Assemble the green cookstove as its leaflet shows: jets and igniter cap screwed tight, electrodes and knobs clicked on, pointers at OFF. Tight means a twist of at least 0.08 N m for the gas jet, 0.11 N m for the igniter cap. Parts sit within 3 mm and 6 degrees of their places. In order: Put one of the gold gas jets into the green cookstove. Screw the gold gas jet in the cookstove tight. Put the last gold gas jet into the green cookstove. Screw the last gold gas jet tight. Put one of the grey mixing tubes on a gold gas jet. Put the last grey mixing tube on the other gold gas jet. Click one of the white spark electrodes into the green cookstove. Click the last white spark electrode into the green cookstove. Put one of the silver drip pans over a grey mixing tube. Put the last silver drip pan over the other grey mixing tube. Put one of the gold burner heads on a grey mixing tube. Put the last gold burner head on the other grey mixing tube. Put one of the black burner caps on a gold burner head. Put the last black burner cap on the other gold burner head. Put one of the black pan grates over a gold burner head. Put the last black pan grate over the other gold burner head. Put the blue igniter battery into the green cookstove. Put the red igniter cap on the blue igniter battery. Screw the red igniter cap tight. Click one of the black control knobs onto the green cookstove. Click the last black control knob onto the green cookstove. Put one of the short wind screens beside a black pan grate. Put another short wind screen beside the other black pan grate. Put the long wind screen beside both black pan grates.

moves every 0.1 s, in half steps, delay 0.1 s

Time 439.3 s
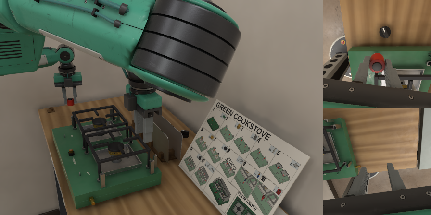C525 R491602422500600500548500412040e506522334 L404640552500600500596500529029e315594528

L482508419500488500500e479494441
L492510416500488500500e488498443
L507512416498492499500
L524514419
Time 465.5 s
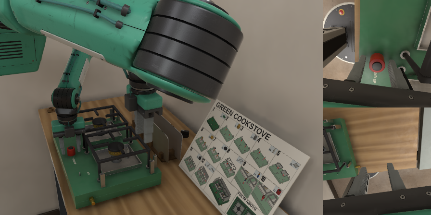C525 R491602422500600500548500412040e506522334 L420661492499600501591501542045e422566575

L497500501501438498500
L497500501500440500500
L497500501500440500500
L497500501501440498500
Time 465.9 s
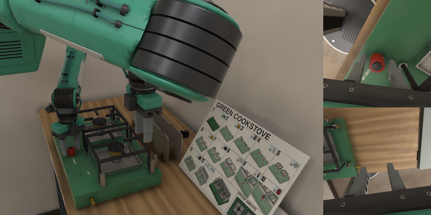C525 R491602422500600500548500412040e506522334 L420661492499600500562500578045e411571577

L497500501501440498500
L496498500500440500500
L498498499500440500500
L498500499501442498500
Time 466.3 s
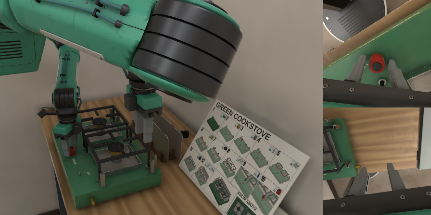C525 R491602422500600500548500412040e506522334 L420661492499600500520500598045e401577578

L498500499501440498500
L497500501500440500500
L497500501500440500500
L498498499501440498500
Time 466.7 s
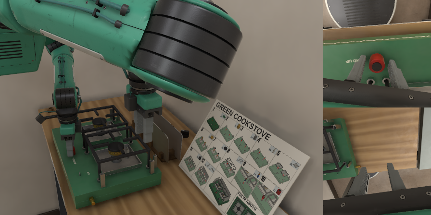C525 R491602422500600500548500412040e506522334 L420661492498600500474500597045e392582577

L497498501501440498500
L497500501500442500500
L498500499500442500500
L498500499500440500500
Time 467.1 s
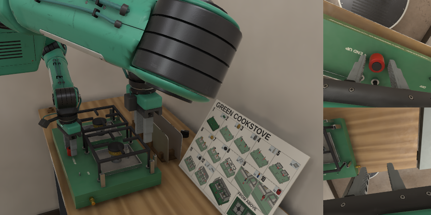C525 R491602422500600500548500412040e506522334 L420661492499600500434499575045e384586575

L498500499501440498500
L498498499501440498500
L497498501500440500500
L497500501500440500500
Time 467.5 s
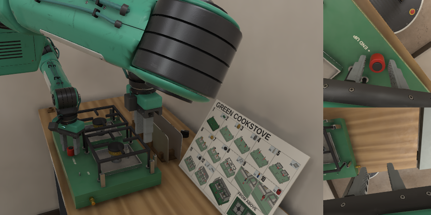C525 R491602422500600500548500412040e506522334 L420661492499600499407499537045e375590572

L498500499500440500500
L498500499500440500500
L498500499502442501500
L497498501503456499500
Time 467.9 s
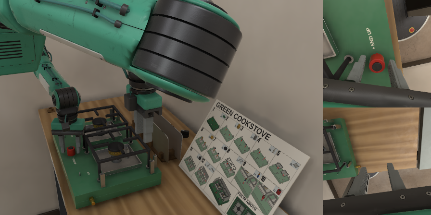C525 R491602422500600500548500412040e506522334 L420662492499600499400499491045e367593568

L497498501501480498500
hold
hold
hold
hold
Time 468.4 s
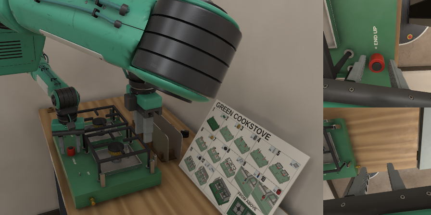C525 R491602422500600500548500412040e506522334 L420661492499600499403499477045e364595565

hold
L497500501500502500493
hold
L499498502500500500493
hold
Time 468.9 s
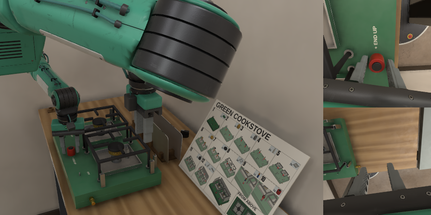C525 R491602422500600500548500412040e506522334 L420662492499600499402499478038e364594565

L498498499500500500493
hold
L498500499
hold
L498500499500500500493
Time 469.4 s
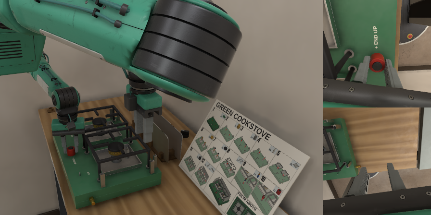C525 R491602422500600500548500412040e506522334 L420661492499600500402499478029e364594565

L498500499500500500504
hold
hold
hold
L497498501
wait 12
L497498501500506500500
L498498499500536500500
L498498499500564500500
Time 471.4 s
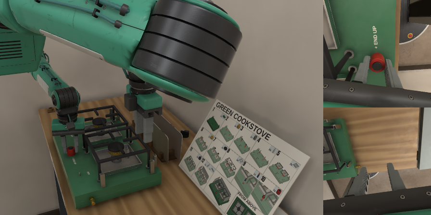C525 R491602422500600500548500412040e506522334 L420661492499600500401499483029e365594566

L498500499498576499500
L498500499498580499500
L497498501500580500500
L497498501500576500500
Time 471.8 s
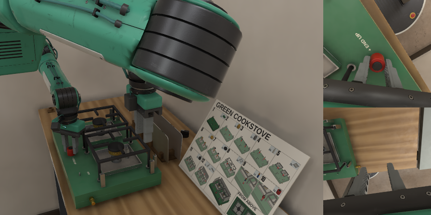C525 R491602422500600500548500412040e506522334 L420661492499600500408499540029e373590571

L497498501500578500500
L496498498500578500500
L496498498500578500500
L496498498500578500500
